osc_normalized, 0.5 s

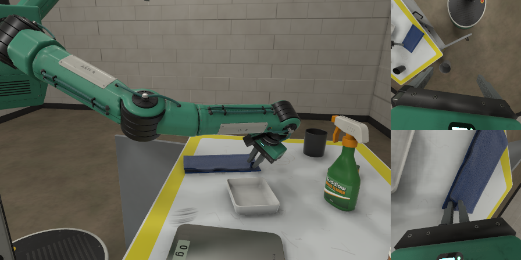R 633 -583 372, 8 53 -85, -14 85 51, 13. L 575 -62 900, 0 0 -100, 0 100 0, 110. Camera 1 -1155 763, 55 77 -32, 82 -58 0

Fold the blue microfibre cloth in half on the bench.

[0.000, -0.004, 0.020, 0.005, -0.014, 0.000, 0.52, 0.000, -0.001, 0.000, 0.000, 0.000, 0.000, -1.00]
